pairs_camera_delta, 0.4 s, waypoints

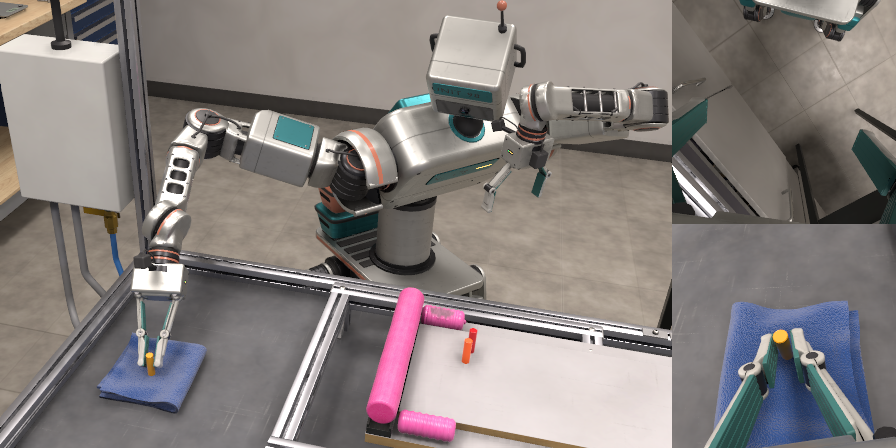R -350 253 1500, -5 95 -30, -100 -5 1, 17. L 410 -50 1854, -10 80 59, 85 -24 47, 144. Camera 1831, 4 -86 -51

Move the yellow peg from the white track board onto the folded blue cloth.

R: position x=+0 y=+0 z=+0 grip=+11 | L: position x=+0 y=+0 z=+0
